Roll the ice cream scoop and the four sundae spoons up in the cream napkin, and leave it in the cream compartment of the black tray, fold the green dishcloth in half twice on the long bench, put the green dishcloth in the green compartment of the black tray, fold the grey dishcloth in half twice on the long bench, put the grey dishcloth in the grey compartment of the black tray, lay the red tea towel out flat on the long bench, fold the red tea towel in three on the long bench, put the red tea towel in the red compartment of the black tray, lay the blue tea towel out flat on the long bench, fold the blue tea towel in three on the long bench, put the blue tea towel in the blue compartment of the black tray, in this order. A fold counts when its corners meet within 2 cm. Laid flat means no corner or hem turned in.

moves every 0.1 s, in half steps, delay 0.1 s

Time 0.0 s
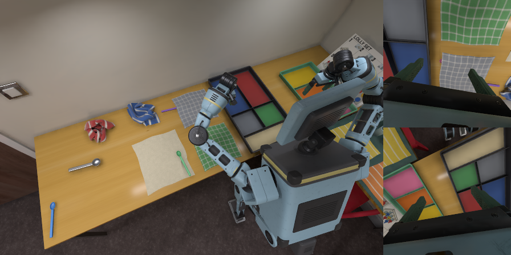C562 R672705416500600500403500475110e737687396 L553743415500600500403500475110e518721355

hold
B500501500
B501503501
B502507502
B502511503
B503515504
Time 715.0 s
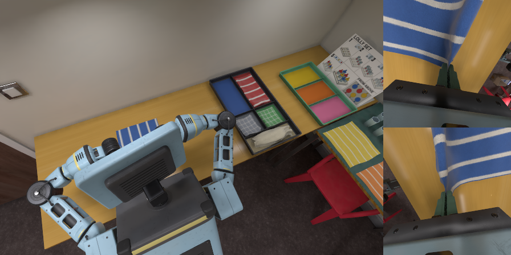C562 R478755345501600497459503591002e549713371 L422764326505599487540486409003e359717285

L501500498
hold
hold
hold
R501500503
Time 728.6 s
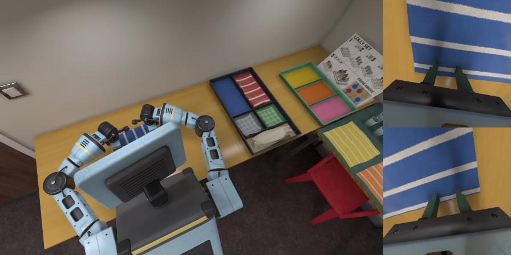C562 R451778389499600500459499591040e526727371 L404780362499600500541500409040e366725295

R500502500
R500504500
R500504500
hold
hold
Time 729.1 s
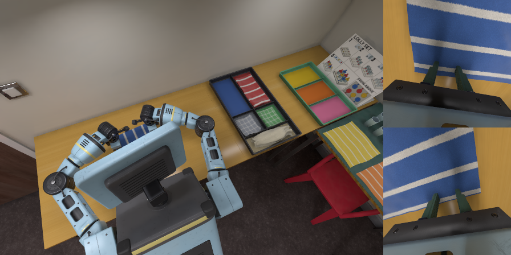C562 R451779389499600500459499591040e526727371 L404780362500600500541500409040e366725295

hold
R500502500 L500502500
R500504500 L500504500
R500504500
R500504500 L500504500
R499504504 L499504504
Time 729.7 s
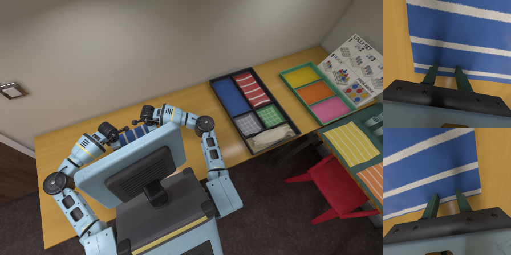C562 R451779389499600500459499591040e526728371 L404780362500600500541500409040e366725295

R497504507498502499500 L496504509500502500500
R497504514 L494504515
R495504518500502500500 L494504521500502500500
R495504519500504500500 L493504523500504500500
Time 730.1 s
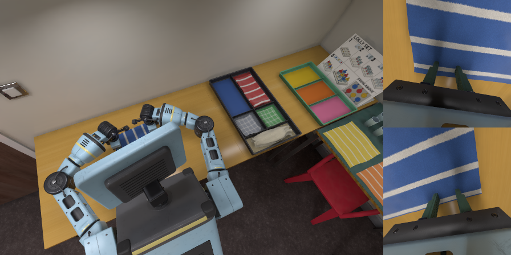C562 R450780390500600500460500592040e525728371 L403780363500600500540500408040e366725296

R495504519 L493504523
R497504518500502500500 L493504523500502500500
R497504518500502500500 L492504525500504500500
R496504520500504500500 L492504525
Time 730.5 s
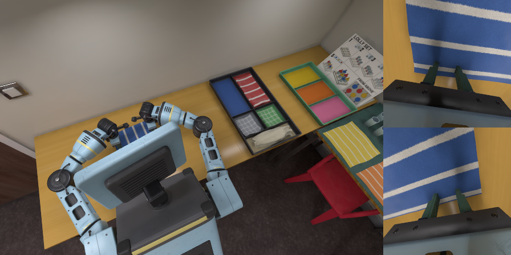C562 R449780394499600500462500592040e523728371 L402780368500600500538500408040e369726298

R495504519 L493504523500502500500
R495504519501502498500 L491504522500502500500
R495504519501502498500 L491504522500504500500
R495504519500504500500 L493504523
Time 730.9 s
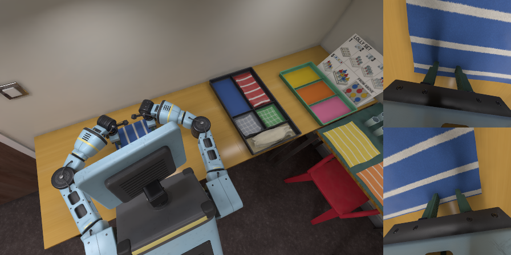C562 R448780397500600500464500593040e520728370 L400780373500600500536500407040e372726301

R496504520 L492504525500502500500
R496504520500502500500 L492504525500504500500
R495504518500504500500 L493504523
R495504518 L493504523500502500500
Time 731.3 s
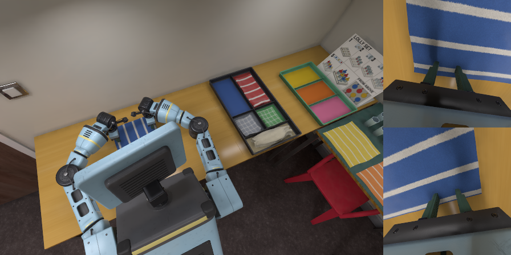C562 R448780401500600500466500594040e517727369 L399780377500600499534500406040e376726304

R495504518500502500500 L493504523500502500500
R498504516 L495504519
R498504512500502500500 L495504513500502500500
L497504507
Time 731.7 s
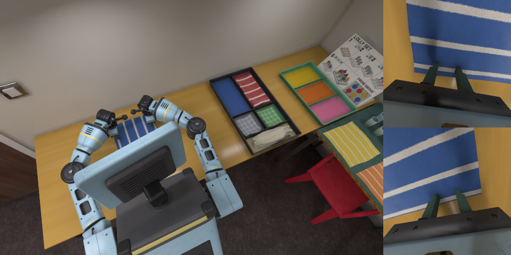C562 R447780405500600500468500595040e515727368 L398780382500600499533499406040e380726307

R499504504
hold
hold
R500492500500498500500 L499492502
R503476499 L500476500502498501500
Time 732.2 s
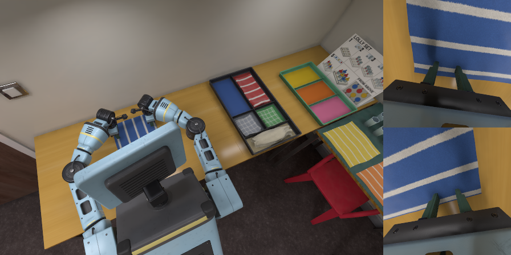C562 R446780405500600500468500595040e514727368 L398780383500600500532500405040e381726308

R503454497500496500500 L501454496502496501500
R505438493502494501500 L502442490500494500500
R510434485502494501500 L500438483500494500500
R515438478500494500500 L497438480500494500500
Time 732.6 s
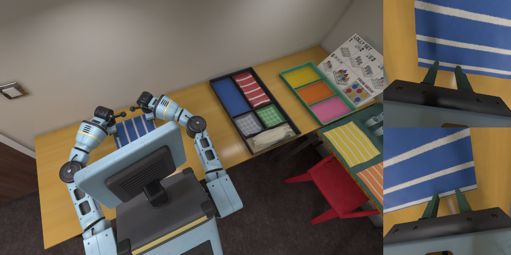C562 R447771405500600501465499594040e515723368 L398771382500600500535500406040e380722307

R513440477498494499500 L498438478500494500500
R512442479498494499500 L501444475498494499500
R511454483500494500500 L502454479498494499500
R509466488500496500500 L502468488500496500500
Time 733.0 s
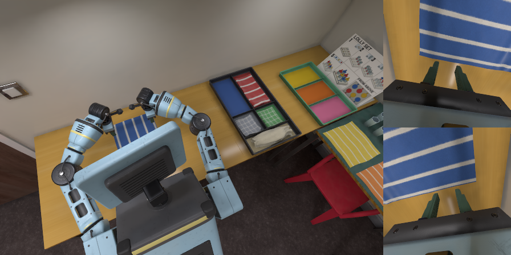C562 R450758400500600500461500592040e520716369 L398758377500600500539500408040e377715304

R504482495 L504484495
L501496498
hold
hold
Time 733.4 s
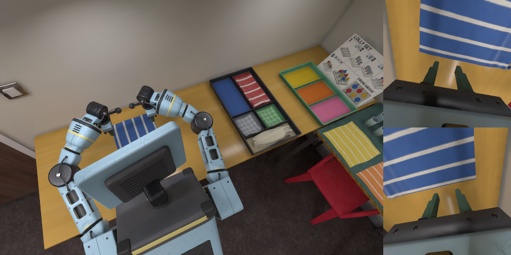C562 R451753399500600500459499591040e521714369 L398754375500600500541500409040e376713303

B499500500
B493500500
B482501500
B468501500
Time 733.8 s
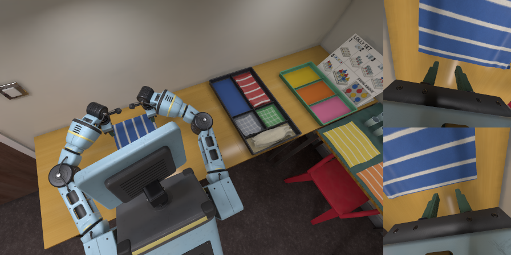C562 R452753397500600500459500591040e521714368 L398754374500600500541500409040e376713302

B456502500
B447502501
B441502501
B438503501
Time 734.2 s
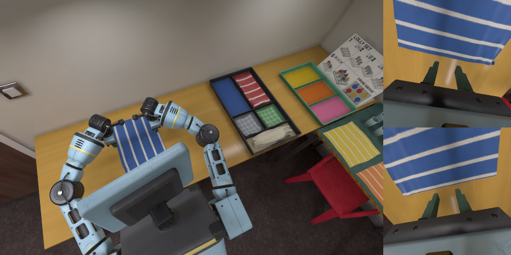C562 R459753378500600500459500591040e528714352 L406754355500600500541500409040e383713285

B438503500
B441503500
B447502500
R501502503 B456502501
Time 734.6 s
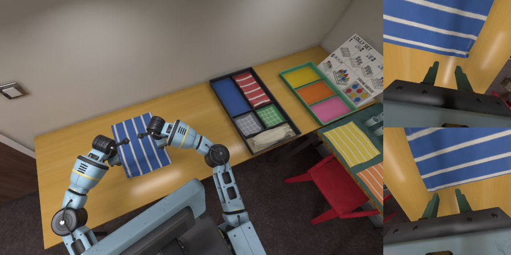C562 R469753353500600501459499591040e537714327 L416754329500600500541500409040e393713260

B466501501
B479501500
B492500500
hold
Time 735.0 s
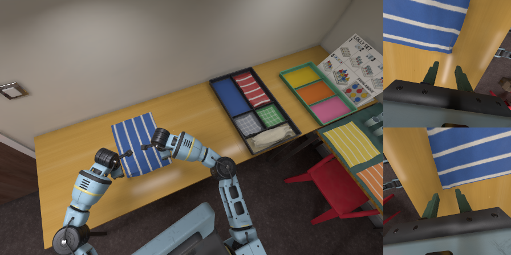C562 R474752341500600501459499591040e543714313 L421753317499600501541501409040e398713245

hold
L500500500
hold
hold
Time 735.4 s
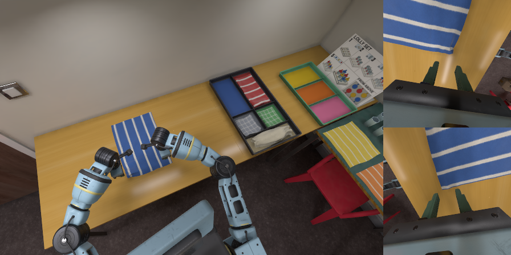C562 R474753342500600500459500591040e543714313 L420754318500600500541500409040e398713246

hold
hold
hold
R501508503500500500503 L499508504500500500506
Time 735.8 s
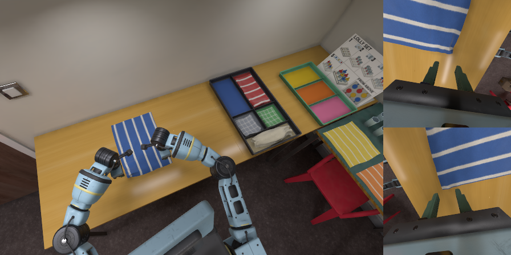C562 R474753342500600500459500591040e543714313 L420754318500600500541500409040e398713245

R502520507500500500509 L496518509500500500508
R502532511 L499530514
R501536513500500500506 L502536518500500500505
R501538513 L499538519
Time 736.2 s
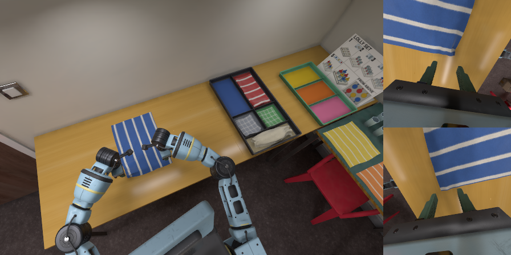C562 R474758343500600500459500591054e544716313 L420758320500600500541500409053e399715246

R501540515500500500506 L496538520500500500506
R501540513 L496540520
R502540511500500500505 L497538518500500500505
R502540511 L495538518
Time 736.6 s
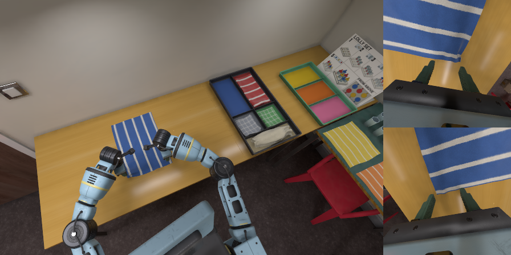C562 R474766346500600500459500591066e543721313 L419767324500600500541500409064e402719249

R503540510 L496538516
R502542505 L498538506
R502542501 L501538496502500501506
R501532498 L503530493
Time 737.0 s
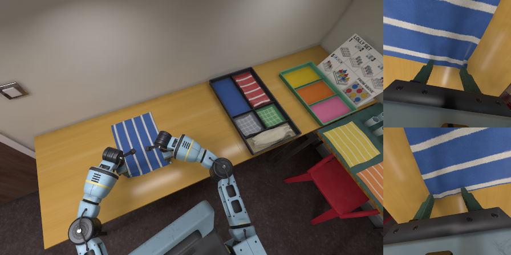C562 R475776348500600500459500591066e544725314 L419775326500600500541500409070e405723251

R500520500 L503522493500500500500
R500510500 L502512494
hold
hold
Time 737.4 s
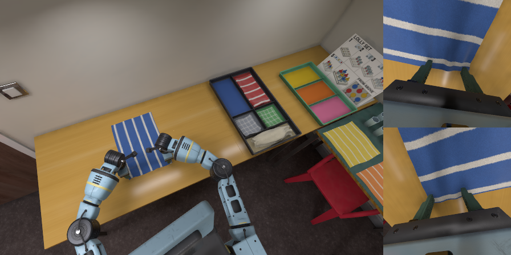C562 R475779348500600500459500591066e544728314 L419779325500600500541500409070e403726250

hold
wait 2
R500502500 L500500500
R500504500 L500502500
R500504500 L500504500
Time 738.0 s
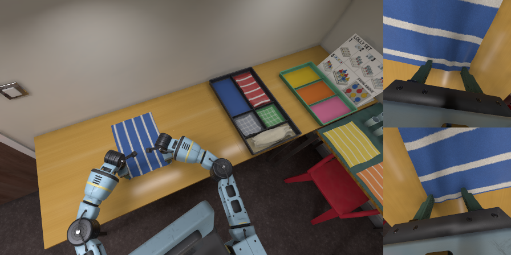C562 R475780348500600500459500591066e544728314 L419779325500600500541500409070e403726250

R500506500 L500506500
R500506500500500500505 L500506500500500500504
R501506498 L501508498
L501508496500500500505
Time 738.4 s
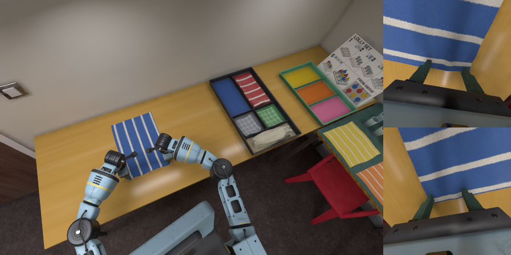C562 R475780348500600500459500591070e544728314 L419780325500600500541500409074e403726250

R501506498500500500497 L502506494
L502506494500500500505
R501504498500500500505 L502506494
R501506496500500500507 L502506494500500500505
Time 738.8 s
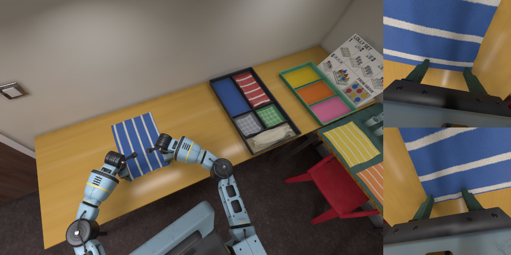C562 R475780347500600500459500591068e544728314 L420780324500600500541500409083e402726249

L502506494
R501504498
L501506498
hold
hold
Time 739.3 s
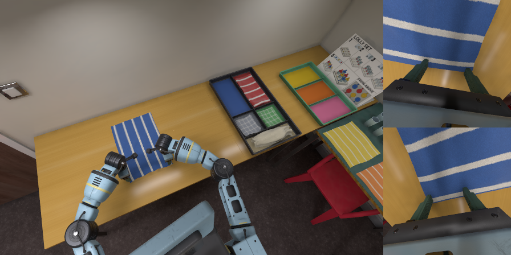C562 R475780347500600500459500591074e545728314 L420780323500600500541500409088e401726249

hold
R500506500
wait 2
R501504496 L501504496
R504504491 L504504491
R506504485 L506506485
R509506478 L508506479
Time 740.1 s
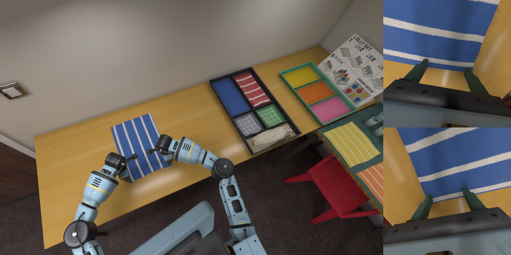C562 R475780346500600500459500591074e546728314 L421780322500600500541500409088e400726248

R512504475 L509504476
R512504475 L512504475
R512506475 L510506474
R511504472 L510506474
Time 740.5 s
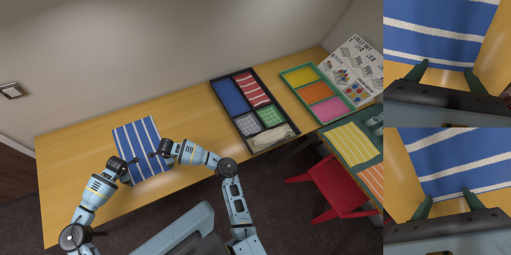C562 R478780341499600500459499591074e550728315 L423780317500600500541501409088e396726245

R513504473 L510506474
R512506475 L512504475
R512506475 L512504475
R513504473 L510506474
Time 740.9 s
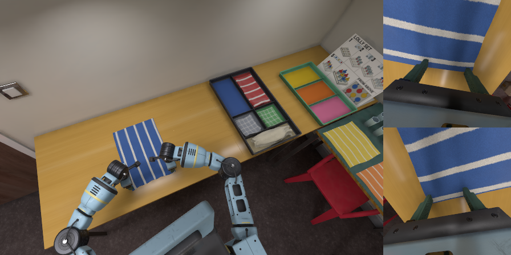C562 R480780335499600500459499591074e554729316 L425780312500600500541500409088e393727242

R511504472 L510506474
R512506475 L510506474
R512506475 L512504475
R513504473 L512506475
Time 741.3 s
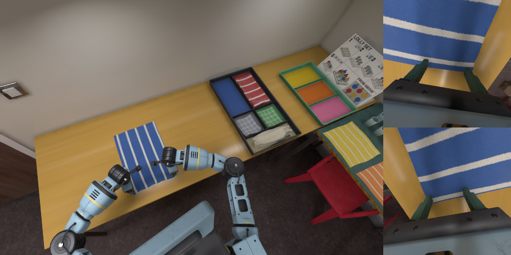C562 R482780330499600500459499591074e558729316 L428780307500600501541501409088e390727240

R513504473 L510506474
R512506475 L510506474
R510506474 L510504474
R513504473 L510506474
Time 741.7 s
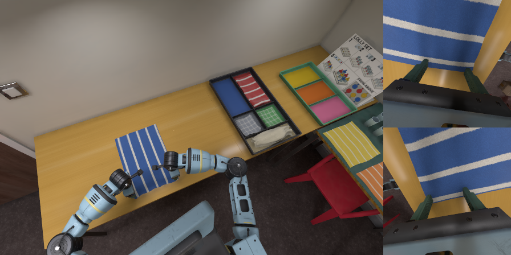C562 R485780324499600500459499591074e561729316 L430780301500600501541501409088e388727237

R512504475 L511506478
R509506482 L509506482
R504506489 L505506487
hold
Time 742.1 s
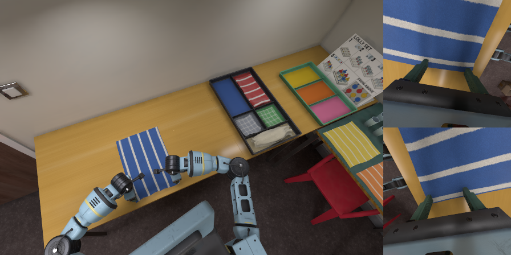C562 R487780320499600500459499591074e564729316 L432780297500600501541501409088e386727235

hold
hold
R503496499 L500494500
R503486499 L501482498
R500470500501502498500 L501470498499502502500
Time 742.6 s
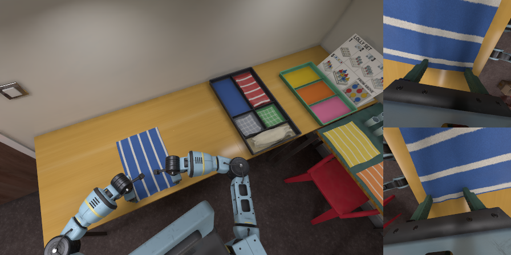C562 R487779319500600500459500591074e564729316 L432779297500600500541500409088e386727235

R498460499501502498492 L503464499499502502492
R499462497 L506464496500500500500
R502470494500500500492 L507468492500500500492
R503474493500500500492 L508472490500500500492
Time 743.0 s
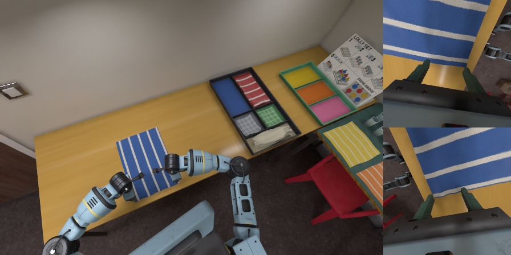C562 R487771319500600500460500592061e563726316 L433772296499600500540500408076e386723235

R503476493500500500492 L509474488500500500492
R500482494500500500492 L506480490498500499492
R499486497500500500492 L503486493500500500492
R500492500500500500494 L501492496500500500492
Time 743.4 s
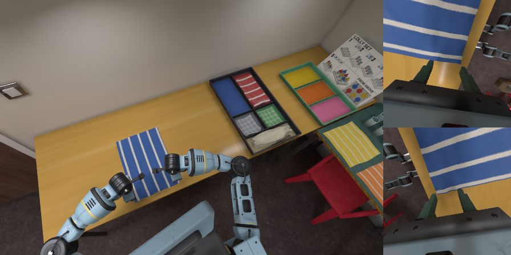C562 R487767317500600501460500592045e564723316 L435767294499600500540500408060e386721235

L501498498500500500492
L500500500500500500492
L500500500500500500491
hold
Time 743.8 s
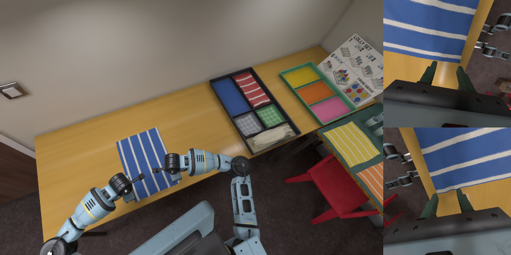C562 R488766317500600501460500592044e564723316 L435766293499600500540500408043e386720235

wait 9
R499508502 L499510502
R499518504 L499520504
R496530509 L496532509
R495536513500498500500 L495538513
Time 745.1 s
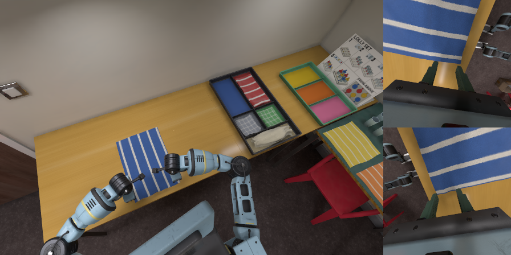C562 R487768318500600501460500592044e564724316 L435768294499600500540500408044e386721235

R496542511 L494542510
R497540507 L495540509
R498532506 L499534504
R500522504 L499524502
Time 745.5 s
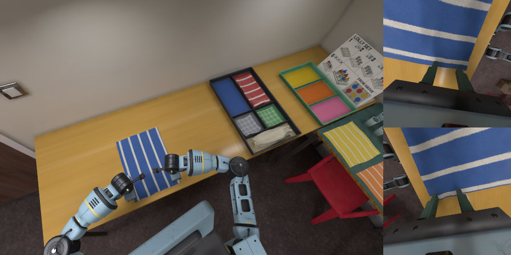C562 R487776320500600500459500591044e563728316 L433776296499600500540500408044e386726235

R502512501 L500512500
hold
R500500500
hold
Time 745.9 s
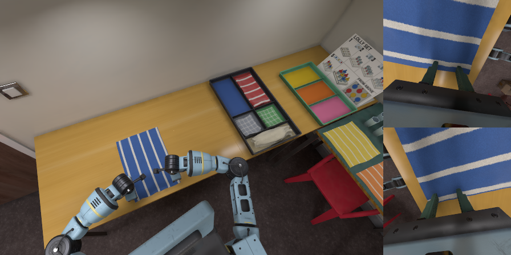C562 R487779320500600501459500591044e563730316 L433780296499600500540500408044e386728236

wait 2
R500502500 L500502500
R500504500 L500504500
R500504500 L500504500
R501504498 L500504500
R501504496 L501506496
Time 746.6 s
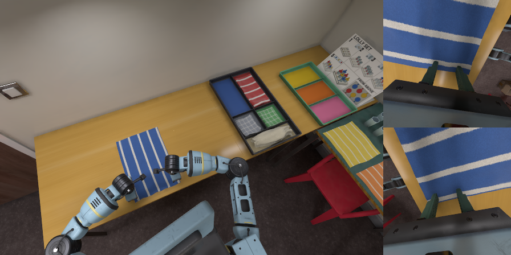C562 R487780321500600501459500591044e563730316 L433780296499600500540500408044e386728236

R504504491 L503504493
R506504485498500499500 L506504485
R507504481 L507504481
R510504480 L507504481
